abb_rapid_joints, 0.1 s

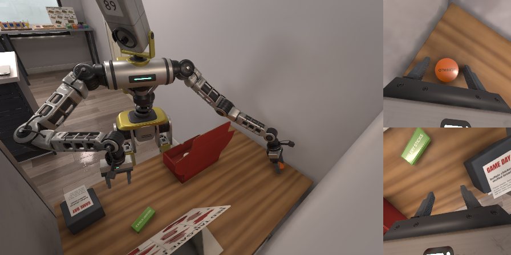R joints 54 44 -70 116 58 -97 66, 389 -175 921, 9 -7 -99, -1 -100 7, 64. L joints 31 42 5 37 32 -47 0, 499 657 819, 45 31 -84, 57 -82 0, 81. Torso joints 484. Base. Camera 884 -122 1567, -71 36 -61, 39 92 8
T_ROB_R: MoveAbsJ [54.0,44.1,-69.6,116.0,58.4,-96.9,65.6], vmax, fine, tool0;
T_ROB_R: g_MoveTo 63.7;
T_ROB_L: MoveAbsJ [31.1,41.7,4.8,37.4,32.2,-47.2,-0.5], vmax, fine, tool0;
T_ROB_L: g_MoveTo 81.1;
Set_torso [484.1];
Set_base [0.0,0.0,0.0];

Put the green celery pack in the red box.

T_ROB_L: g_MoveTo 41.1;
Set_base [-0.2,0.0,0.0];
